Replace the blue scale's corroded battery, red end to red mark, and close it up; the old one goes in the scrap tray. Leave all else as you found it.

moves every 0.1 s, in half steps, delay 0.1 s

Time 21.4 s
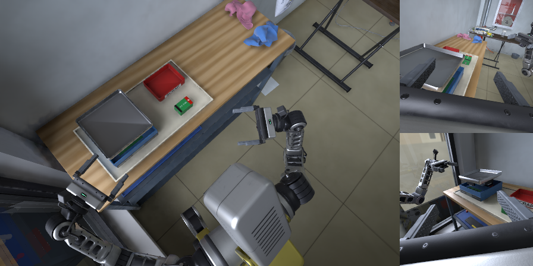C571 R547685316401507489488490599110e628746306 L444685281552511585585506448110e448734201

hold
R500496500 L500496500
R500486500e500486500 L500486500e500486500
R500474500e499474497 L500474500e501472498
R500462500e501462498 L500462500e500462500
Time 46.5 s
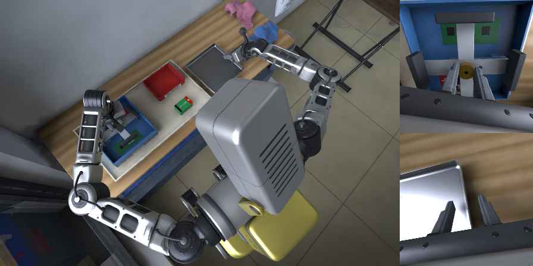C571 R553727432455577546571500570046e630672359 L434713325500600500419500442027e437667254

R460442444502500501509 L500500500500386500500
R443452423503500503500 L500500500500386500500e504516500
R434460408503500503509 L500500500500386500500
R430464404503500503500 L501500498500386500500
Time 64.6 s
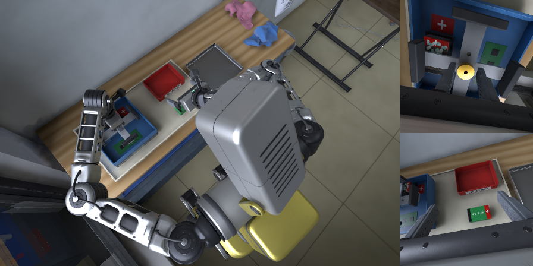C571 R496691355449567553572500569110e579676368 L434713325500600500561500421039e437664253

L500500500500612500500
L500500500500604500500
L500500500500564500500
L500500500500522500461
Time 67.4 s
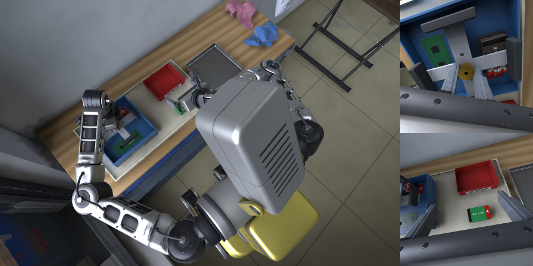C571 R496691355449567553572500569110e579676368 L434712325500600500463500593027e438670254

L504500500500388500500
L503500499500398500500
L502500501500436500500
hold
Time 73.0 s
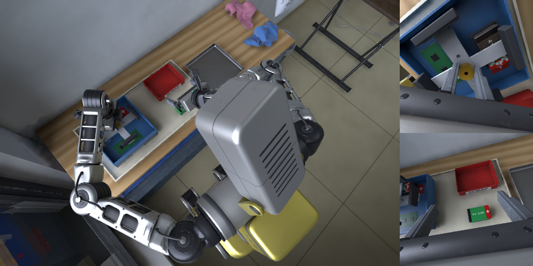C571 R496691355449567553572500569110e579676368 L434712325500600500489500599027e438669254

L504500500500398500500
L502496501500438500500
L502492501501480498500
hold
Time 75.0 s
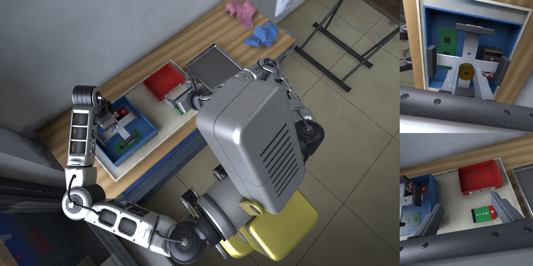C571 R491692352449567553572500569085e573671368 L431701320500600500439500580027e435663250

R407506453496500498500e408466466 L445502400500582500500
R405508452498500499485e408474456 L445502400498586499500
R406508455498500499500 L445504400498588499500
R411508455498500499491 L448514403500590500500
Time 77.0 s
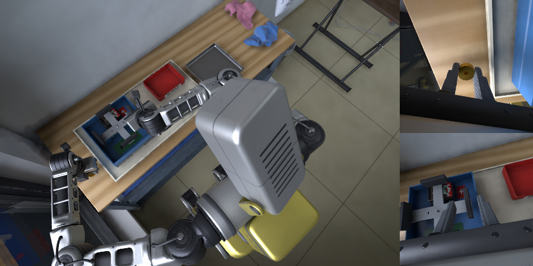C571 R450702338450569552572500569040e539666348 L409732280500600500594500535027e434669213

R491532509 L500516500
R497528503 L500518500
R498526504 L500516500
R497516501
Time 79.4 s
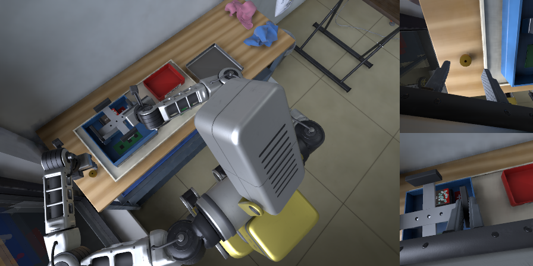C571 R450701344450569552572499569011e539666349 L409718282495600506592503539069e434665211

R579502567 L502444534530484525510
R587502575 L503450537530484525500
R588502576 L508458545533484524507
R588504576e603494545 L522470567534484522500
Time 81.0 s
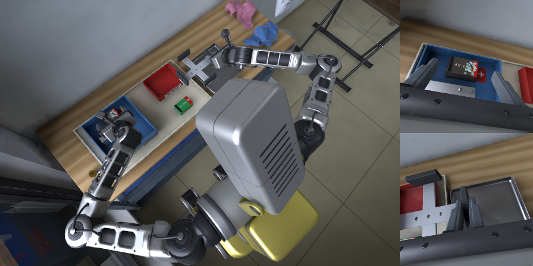C571 R528704409450570552572500570011e624661364 L429704331446562557572500569100e435676232

R582502571
R568502558
R551500543
R528500521502502501500
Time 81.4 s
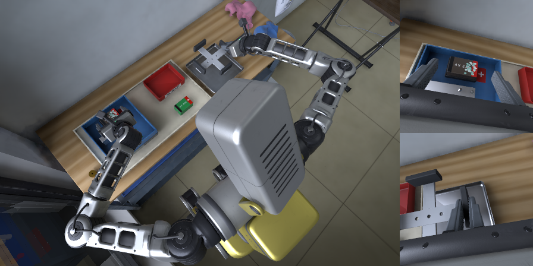C571 R545704423450569552572500570011e634659359 L429704331446562557572500569100e435676232

R508500506
hold
hold
R498498499497500501500 L485524513500498500503
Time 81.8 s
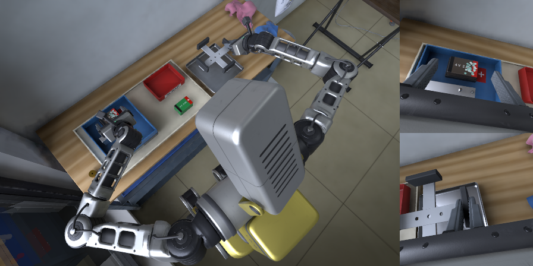C571 R547704425450569553572499569011e635659358 L429704331446562557572500569100e435676232

L473548525
L473554525500498500495
L477548520
L485540513
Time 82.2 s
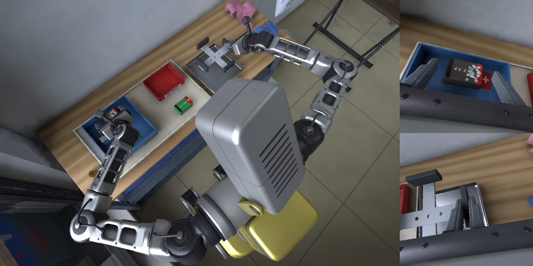C571 R547704425450569552572500569011e635659358 L424714336445562556571500570098e436680235

L493534506e503506503
L498520504
L499506502
hold
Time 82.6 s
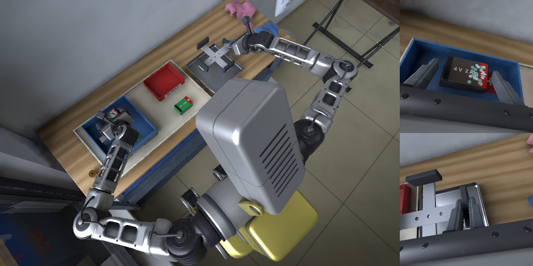C571 R547704425450569552572500569011e635659358 L422720337445562556571500570098e437682236

L501498498500500500460
L501498498500500500460
L500500500500500500460
L500500500500500500490
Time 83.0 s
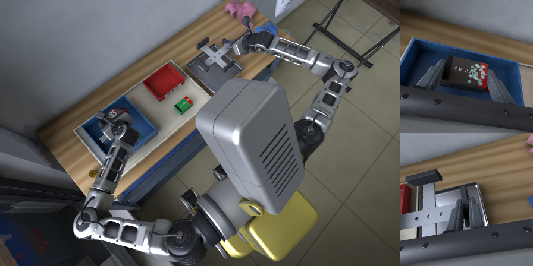C571 R547704425450569552572500569011e635659358 L422720337445562556571500570076e437682236

L500498500500500500490
L500486500500500500490
L500470500
L500456500
L500450500
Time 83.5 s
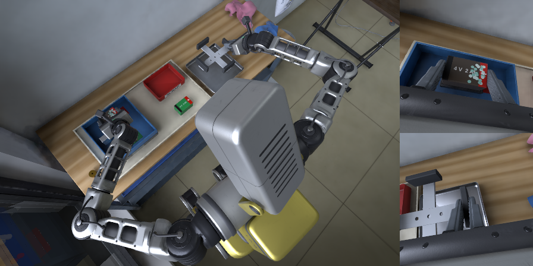C571 R547704425450569552572500569011e635659358 L422716337445562556571500570076e437681236

L500448500
L500452500
L500470500
hold
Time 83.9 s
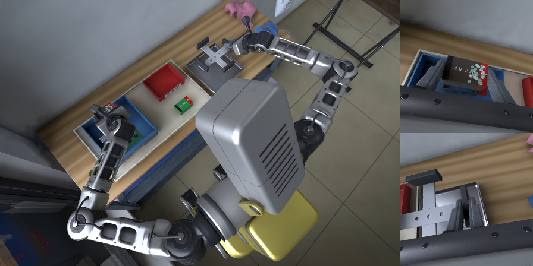C571 R547704425450569552572500569011e635659358 L422705337445562556571500570076e435677237

hold
L500498500
L504498502
L518498517500504500500
L539500540500506500500
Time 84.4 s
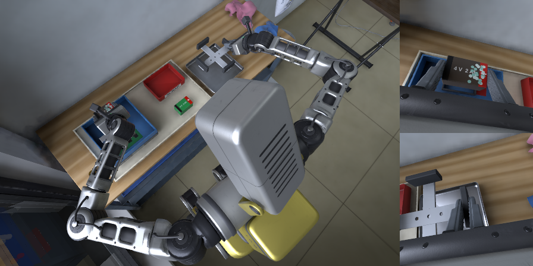C571 R547704425450569552572500569011e635659358 L422705337445562556571500570076e435677237

L560500561500510500500
L574500574499512502500e521504574
L580500581499512502500e529500581
L582498584500514500500e535502582
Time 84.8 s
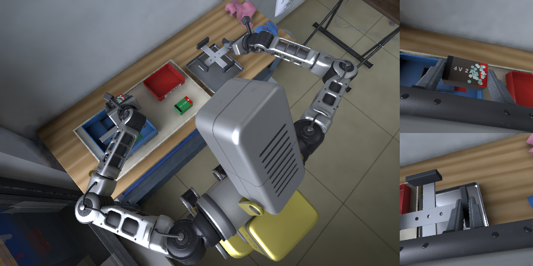C571 R547704425450569552572500569011e635659358 L435705350449562559576501565076e439678249

L583498582503514499500e539502577
L583500582503514499500
L583500582500514500500
L582502580500512500500e553476577
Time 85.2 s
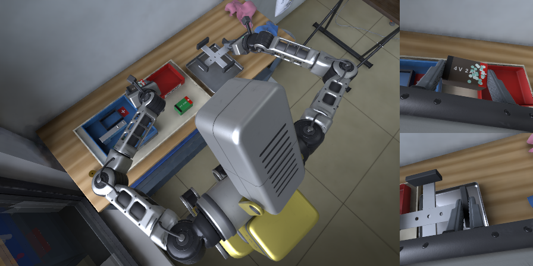C571 R547704425450569552572500569011e635659358 L453706368455562565582500557076e448678267

L578518575502510501500e553468571
L569534569502508501500e558478562
L554544551e553488548
L533542533500502500500e540488534
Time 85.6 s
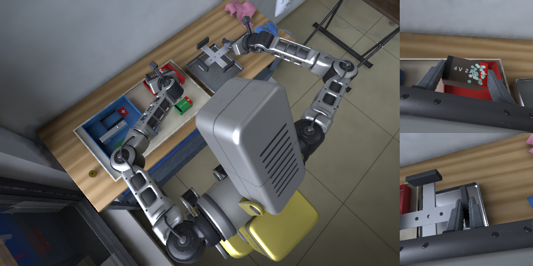C571 R547704425450569552572500569011e635659358 L470710385460562568586501550076e461674283

L515524516e519490515
L504508502
hold
hold
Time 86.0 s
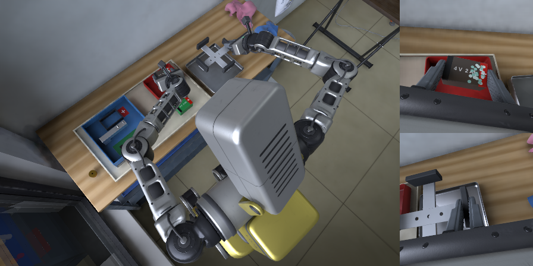C571 R546704425450569552572500569011e635659358 L475716390461562568587501550076e466672288

L498518499
L497538501502502501500e504510500
L497540501e504502502
L498530499e504502502
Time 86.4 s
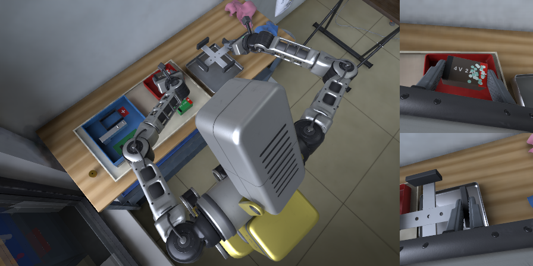C571 R547704425450569552572500569011e635659358 L474721390461562569587500549076e467673288

L498524499501500498500
L501522498
L501512498
L500504500500500500516
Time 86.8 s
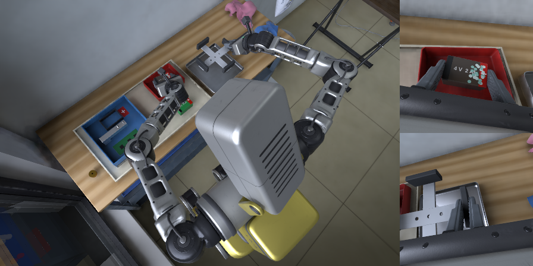C571 R547704425450569552572500569011e635659358 L474727390462561569587500549076e468675288

L500502500
hold
hold
hold
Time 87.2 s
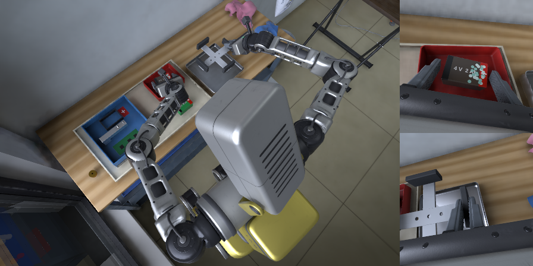C571 R547704425450569552572500569011e635659358 L474727390462561569587500549092e468675288

hold
L500470500
L504440495500498500503
L522438471500494500500
L546454444498488499503
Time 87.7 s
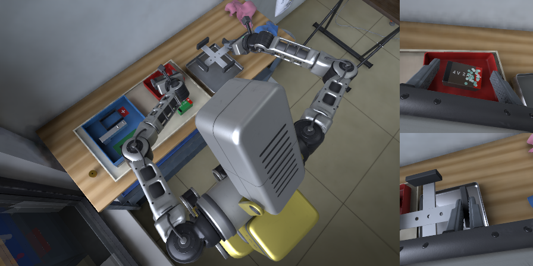C571 R547704425450569552572500569011e635659358 L475719389461561569587500550095e466672288

L564468424498482499500e491470500
L575482409499480502504e501468507
L580490402500478500500e515470516
L578490406500478500500e527464523
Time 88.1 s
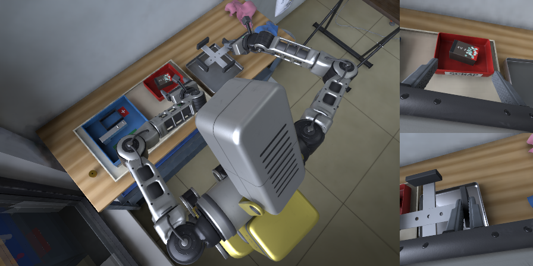C571 R547704425450569552572500569011e635659358 L490713371453562563580500560102e464666287

L565490420499482502500e536458527
L550494439499486502500e537458526
Re500498500 L527498466500490500500e524474515
L508500488498496499505
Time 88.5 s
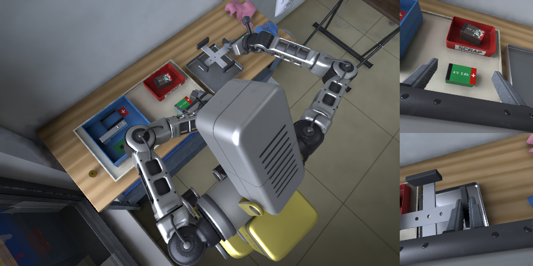C571 R547704425450569552572500569011e635659358 L502711355445561557572500569102e470658292

hold
L500504500500500500497
hold
hold
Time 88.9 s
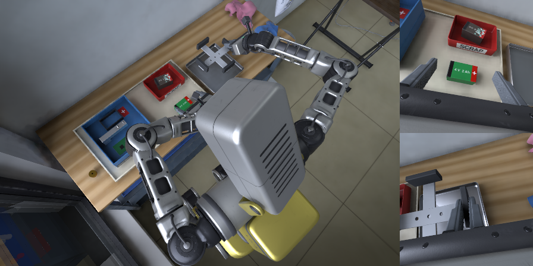C571 R547704425450569552572500569011e635658358 L503711355445561557571499570104e471657293

hold
L490528508498498499500
L481556518
L481560518499498502503
L487550514
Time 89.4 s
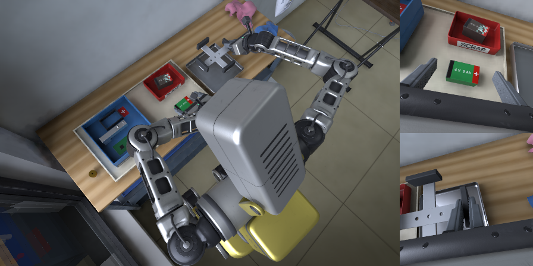C571 R547704425450569552572500569011e635658358 L500717357444562555571500571104e471660293

L491542509500500500495
L495536506
L497522503
L500506500
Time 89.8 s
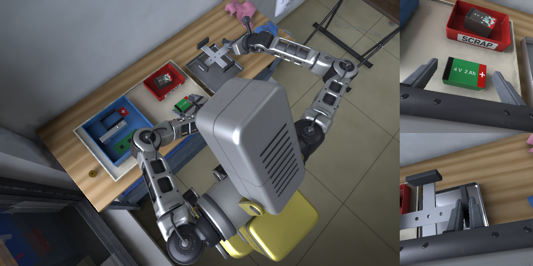C571 R547704425450569552572500569011e635658358 L498727359444562555570501571102e473666293

hold
L500500500500500500460
L500500500500500500460
L500500500500500500460
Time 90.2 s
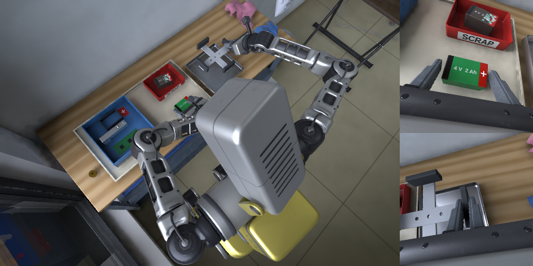C571 R547704425450569552572500569011e635658358 L498728359444561555570500571076e473666293

L500500500500500500490
L500496500500500500490
L500476500500500500490
L500452500
L500442500500500500500
